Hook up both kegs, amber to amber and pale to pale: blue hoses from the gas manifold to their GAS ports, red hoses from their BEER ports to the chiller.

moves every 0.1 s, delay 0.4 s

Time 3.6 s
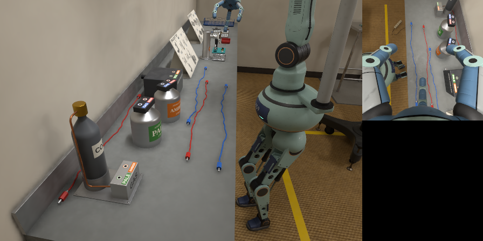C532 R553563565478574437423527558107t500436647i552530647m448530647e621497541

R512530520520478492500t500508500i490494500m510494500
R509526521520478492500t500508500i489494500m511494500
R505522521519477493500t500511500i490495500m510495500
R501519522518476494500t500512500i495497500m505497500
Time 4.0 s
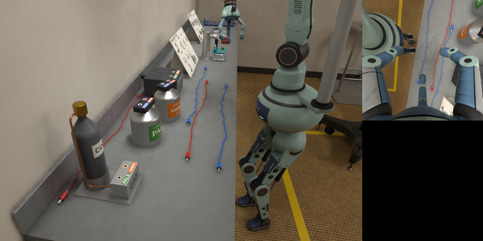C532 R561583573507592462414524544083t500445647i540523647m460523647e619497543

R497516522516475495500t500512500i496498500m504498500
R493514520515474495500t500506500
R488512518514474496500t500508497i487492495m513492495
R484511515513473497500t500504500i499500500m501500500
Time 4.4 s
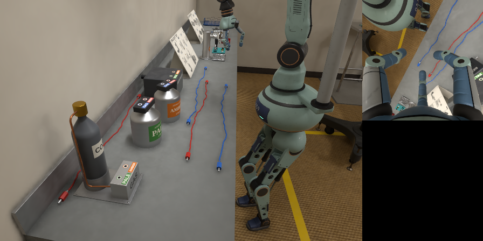C532 R565595585526597499405526516055t500458647i528516647m472516647e615497544

R481510512512473497500t500510498i490494496m510494496
R477509509512472496500t500500501i506504502m494504502
R474508506511472497500t500500501m495503501
R472509502509472497500i507504502m493504502
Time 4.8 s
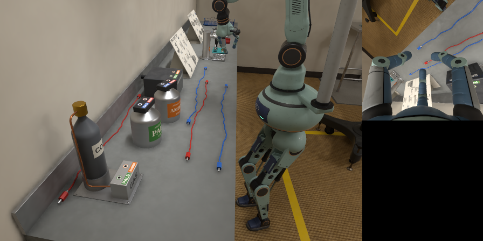C532 R561600593527593526406531487039t500467646i522512645m478512645e612498545

R470510497508471496500
R468510493507471497500
R467511489507470497500
R468512484506471496500
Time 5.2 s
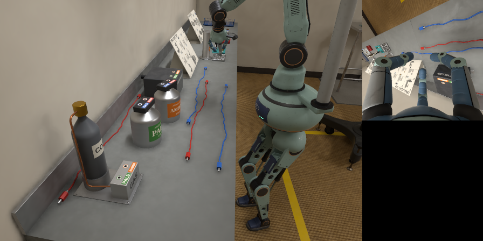C532 R550603598515585551421541455042t500470646i524514646m476514646e607499545

R468514479505470496500
R469514476504471496500
R470516472504471495500
R472517468503470495500
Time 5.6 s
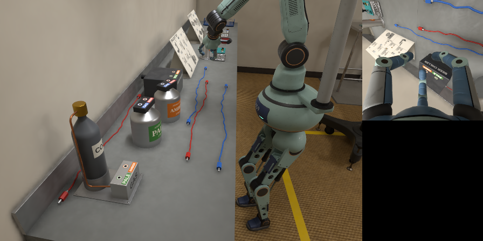C532 R535608594495578562449552431045t500469647i526515646m474515646e602500544

R474519464502470494500
R478520461502470494500
R481522458502470494500
R485523456501471493500
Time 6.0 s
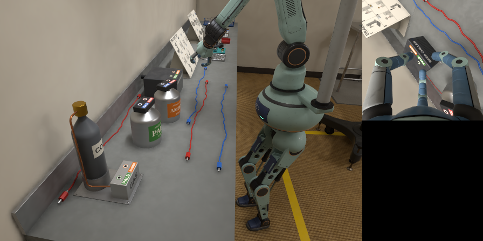C532 R520615581471575559493560420045t500469647i526515646m474515646e594503541

R489524454501471493500
R493526453501471492500
R498526452501471492500
R502527452500471492500
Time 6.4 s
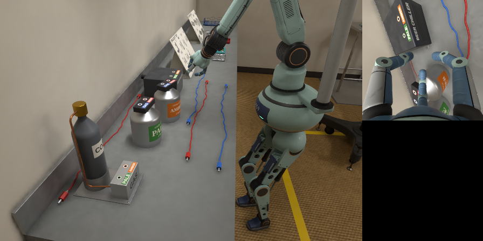C532 R511623565457577547529561427045t500469647i526515646m474515646e589505539

R506529452500471491500
R508531455500473491500
R508533462500477492500
R506533471500482493500
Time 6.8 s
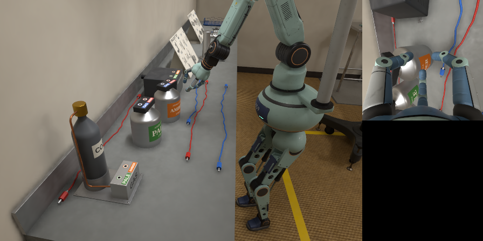C532 R508635544450582529564557449045t500469647i526515646m474515646e583509534

R502528483500488496500
R499521493500494498500
R498514498
R497509500
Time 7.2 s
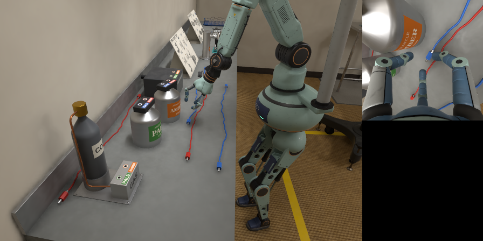C532 R512649525454588511585548479045t500470647i526515646m474515646e575514528

R498506501
R499503501
hold
R500500500
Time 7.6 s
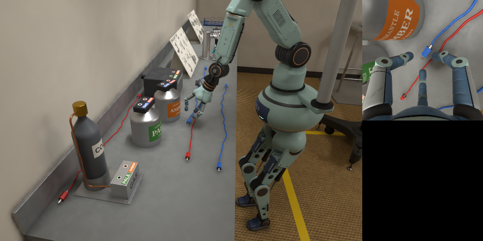C532 R512658521456589508588545486045t500469647i526515646m474515646e568520525

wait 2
R497507502500501499500
R495514503
R493518503499502498500
R494519503499503498500
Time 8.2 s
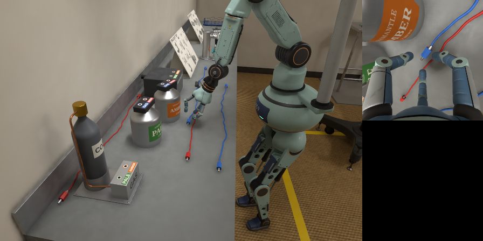C532 R511659522455589508588545486045t500469647i526515646m474515646e566522524

R496516502
R499513501
R500509500
R500506500
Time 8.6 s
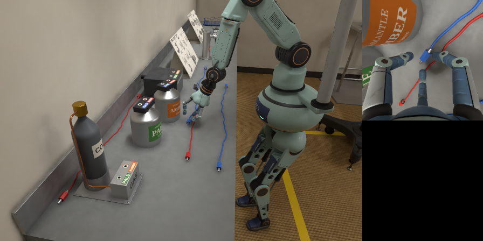C532 R509665523458590508589543483045t500469647i526515646m474515646e560528524

hold
R500502500
hold
Rt500506500i496499501m503499501
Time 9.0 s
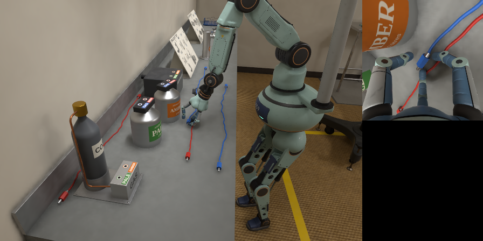C532 R508670523458590509589543482044t500469647i526515646m474515646e558531524

hold
Rt500506500m504499501
Rt500506500i496498500m504499500
Rt500505500i495498500m505498500
Rt500506500m505498500
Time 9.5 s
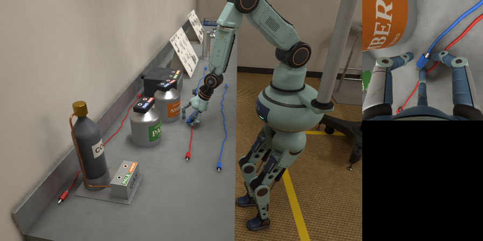C532 R508670523458590508589543482040t500472647i525513646m475514646e558531524

Rt500506500i500501500m500501500
Rt500505500
Rt500506500
Rt500502499i497499499m503500499
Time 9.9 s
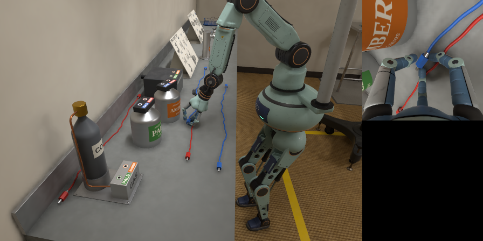C532 R508670523458590508589543482030t500479647i521511647m479511647e558531524

Rt500505497i491496497m509496497
Rt500508495i486493494m514493494
R500498499t500510494i485492493m515492493
R500491496t500509496
R499486490499500500500
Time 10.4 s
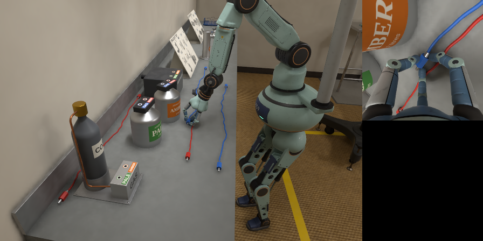C532 R508670523458590508589543482027t500485647i521511646m478512646e558531524

R497483482
R493485470m514493494
R490490458499500500500
R488494450
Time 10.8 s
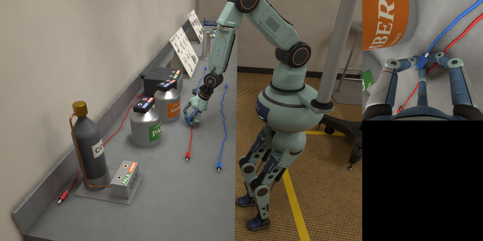C532 R508669523458590509589543482023t500486645i520511646m480511646e559530523

R488497449498500501500
R488499448498500502500
R488499448498500502500
R488498448497500501500
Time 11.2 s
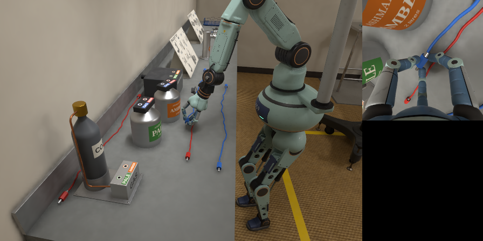C532 R506663510458590507589543482023t500486646i520510646m480511646e563527518

R488499448497500501500
R487500449497500502500t500507497i491495496
R486500448497499502500t500504499m504498499
R487500451497500502500t500497504i506503506m495503506
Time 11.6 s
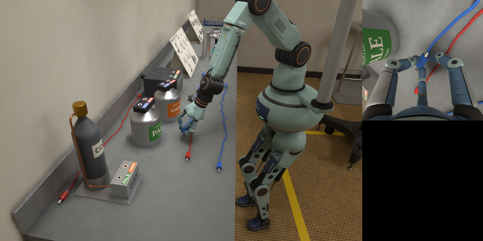C532 R500662485456590505588544480023t500486646i519510646m480511646e564533504

R492500470t500497504i505503506
R497500490t500499503i504502505m497501505
Rt500503501i499499502m502499502
Rt500505500i496498500m504497500
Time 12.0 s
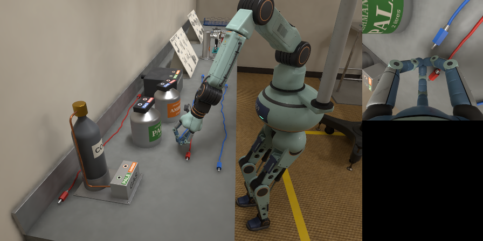C532 R494662462455589502587545479000t500494643i508504641m492505641e565540494

R500500500i495497500m505497500
R500500502500500499500t500488500i504503500m495503500
R502499511500500497500t500476500i516509500m484509500
R503498520501499495500t500477499i517510499m483510499
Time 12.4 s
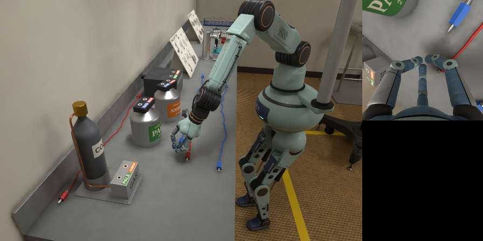C532 R493662457454589501586545478008t500492647i512507647m488507647e565542493

R503498525501498490500t500485500
R503499527501498486500
R503498527501498484500t500498500
R504498526501498483500
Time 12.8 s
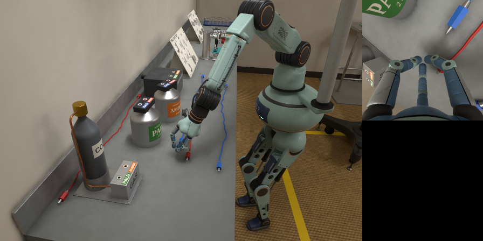C532 R493661460456590501588543478024t500479647i517510647m483510647e564540495

R504499522500498486500
R503500519500498490500
R502499515501498494500
R502499511501499496500
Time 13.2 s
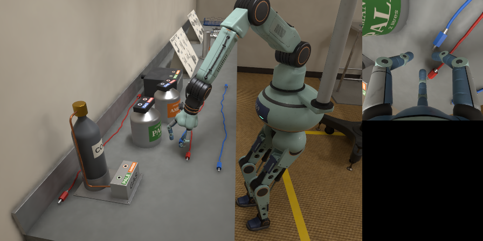C532 R495661470472596502594527481045t500469647i526515646m474515647e561538501

R502500507
R501500505
hold
R500500501
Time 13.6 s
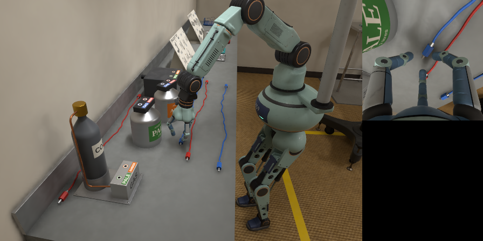C532 R497661479488599502598512484045t500469647i527515646m474515647e558538507

hold
hold
R500510501500500499500
R501520502499500498500
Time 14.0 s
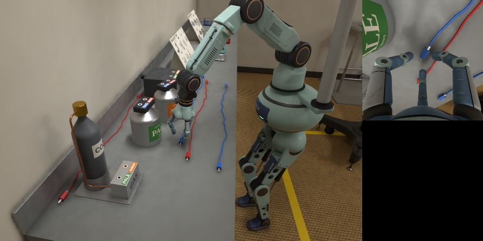C532 R497660481489599502598511484045t500469647i527515646m474515647e558538507

R501522502499500498500
R500519502500500498500
R500514501
R501510501
R500504500499500500500
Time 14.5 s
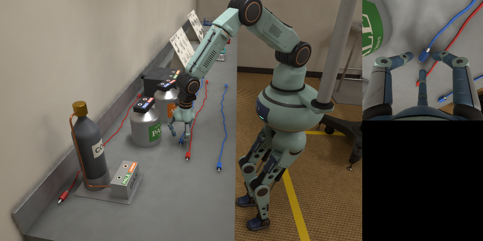C532 R498665481491600501598509484045t500469647i527515646m474515647e556541507

hold
hold
Rt500505500i497498501m504498500
hold
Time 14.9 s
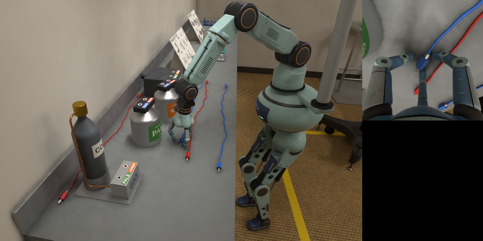C532 R498671482493600501598507484045t500469647i527515646m474515646e554545506

Rt500505500
R500502500t500505500i496498500m504498500
Rt500505500i496497500m504498500
Rt500505500i496497500m504498500
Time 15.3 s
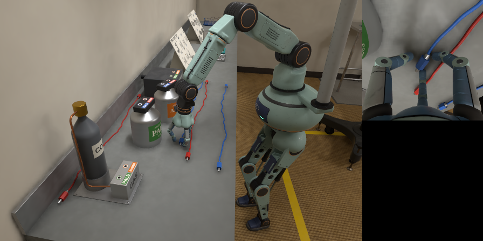C532 R498671482493600501598507484044t500470647i527515646m474515646e554545507

Rt500505500i496498500m504497500
Rt500505500i496498500m504497500
Rt500499500i496498500m499500500
Rt500502499i498499499m502498499
